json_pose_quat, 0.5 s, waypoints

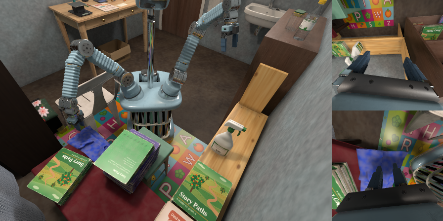R 362 -488 535, 0 0 -100, -94 33 0, 30. L 206 452 1010, 29 17 -94, -50 87 0, 94. Camera 1108 -85 1476, -66 14 -73, 13 99 7
{"right": {"position": [0.362, -0.488, 0.535], "rotation": [0.000, 0.577, -0.817, -0.002], "gripper": 0.030}, "left": {"position": [0.206, 0.452, 1.010], "rotation": [0.167, -0.254, 0.952, 0.045], "gripper": 0.094}}

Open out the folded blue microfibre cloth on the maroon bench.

{"right": {"position": [0.402, -0.507, 0.510], "rotation": [0.000, 0.442, -0.897, 0.001]}}
